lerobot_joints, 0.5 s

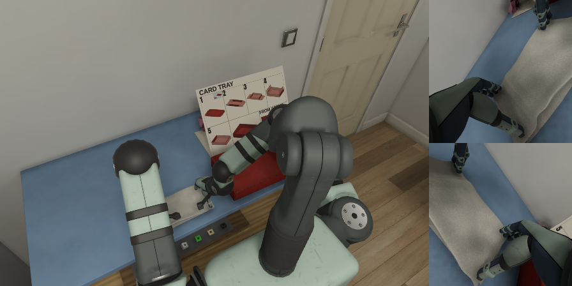R joints 109 11 54 115 56 34 4, 472 -44 20, 2 0 -100, 99 11 2, 80, tips 12 -7 104, 17 86 105, 3 86 105, -11 86 102. L joints 130 -8 2 124 -2 33 3, 474 155 20, 3 0 -100, -99 10 -3, 80, tips 13 7 104, 17 -85 106, 4 -86 105, -10 -87 103. Torso joints 765. Base. Camera -87 206 911, 62 -33 -71, -47 -88 0
{"right_j1.pos": 108.6, "right_j2.pos": 11.2, "right_j3.pos": 54.4, "right_j4.pos": 114.9, "right_j5.pos": 56.5, "right_j6.pos": 34.3, "right_j7.pos": 3.8, "right_grip.pos": 99, "right_thumb_x.pos": 12.4, "right_thumb_y.pos": -7.0, "right_thumb_z.pos": 104.3, "right_index_x.pos": 17.4, "right_index_y.pos": 85.7, "right_index_z.pos": 105.3, "right_middle_x.pos": 2.9, "right_middle_y.pos": 85.5, "right_middle_z.pos": 105.0, "right_ring_x.pos": -11.0, "right_ring_y.pos": 85.8, "right_ring_z.pos": 102.4, "left_j1.pos": 130.3, "left_j2.pos": -8.5, "left_j3.pos": 2.1, "left_j4.pos": 124.3, "left_j5.pos": -1.9, "left_j6.pos": 33.2, "left_j7.pos": 2.6, "left_grip.pos": 100, "left_thumb_x.pos": 12.8, "left_thumb_y.pos": 7.2, "left_thumb_z.pos": 104.3, "left_index_x.pos": 17.3, "left_index_y.pos": -84.9, "left_index_z.pos": 105.6, "left_middle_x.pos": 3.6, "left_middle_y.pos": -86.3, "left_middle_z.pos": 105.1, "left_ring_x.pos": -10.2, "left_ring_y.pos": -87.0, "left_ring_z.pos": 102.5, "t1.pos": 765.0, "forward.pos": 0.0, "left.pos": 0.0, "turn_left.pos": 0.0}

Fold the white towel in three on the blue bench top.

{"right_j1.pos": 107.2, "right_j2.pos": 10.8, "right_j3.pos": 53.5, "right_j4.pos": 113.8, "right_j5.pos": 55.3, "right_j6.pos": 35.3, "right_j7.pos": 3.0, "right_grip.pos": 100, "right_thumb_x.pos": 12.5, "right_thumb_y.pos": -6.7, "right_thumb_z.pos": 104.4, "right_index_x.pos": 17.3, "right_index_y.pos": 85.5, "right_index_z.pos": 105.3, "right_middle_x.pos": 2.9, "right_middle_y.pos": 85.6, "right_middle_z.pos": 105.0, "right_ring_x.pos": -10.0, "right_ring_y.pos": 86.3, "right_ring_z.pos": 102.4, "left_j1.pos": 128.2, "left_j2.pos": -8.4, "left_j3.pos": 1.9, "left_j4.pos": 123.2, "left_j5.pos": -1.9, "left_j6.pos": 34.0, "left_j7.pos": 2.5, "left_grip.pos": 94, "left_thumb_x.pos": 12.9, "left_thumb_y.pos": 1.6, "left_thumb_z.pos": 105.5, "left_index_x.pos": 17.3, "left_index_y.pos": -84.4, "left_index_z.pos": 106.1, "left_middle_x.pos": 3.6, "left_middle_y.pos": -83.6, "left_middle_z.pos": 105.1, "left_ring_x.pos": -10.2, "left_ring_y.pos": -83.0, "left_ring_z.pos": 102.5, "t1.pos": 764.8, "forward.pos": 0.1, "left.pos": 0.0, "turn_left.pos": 0.0}
